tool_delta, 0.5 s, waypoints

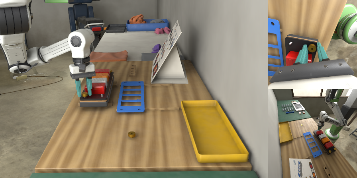R -218 458 1211, 0 100 0, -93 0 -36, 33. Base. Camera 533, -1 35 94, 100 3 0

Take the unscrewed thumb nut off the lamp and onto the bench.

R500500500500500588499 B500500500
